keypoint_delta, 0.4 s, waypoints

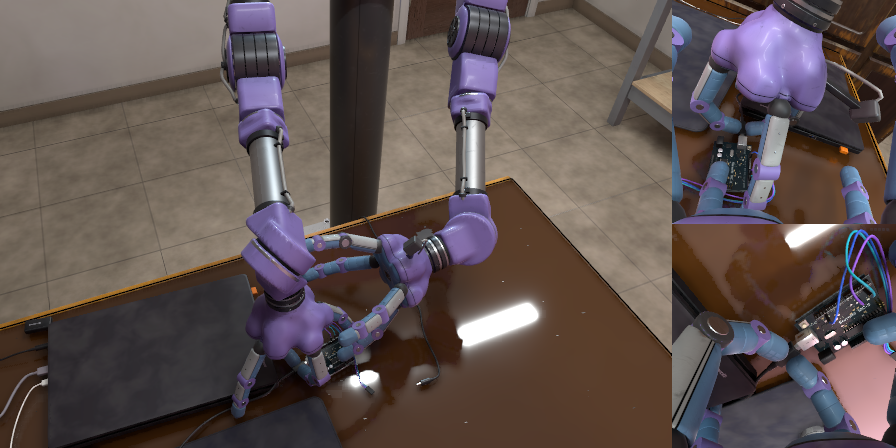R -58 893 507, 7 99 -8, 64 -11 -76, 5, tips 0 -8 163, 117 2 176, 0 17 162, -120 -1 175. L -8 787 565, -90 17 -39, -31 -89 33, 195, tips 0 110 179, 110 0 179, 3 -104 181, -110 0 179. Camera 904, 0 73 69, 100 -1 0

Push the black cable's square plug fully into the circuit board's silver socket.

R505504495484500517503499490t500486500i523499486m500505501r484500490 L501517509504487493492508513t500500500m482452469
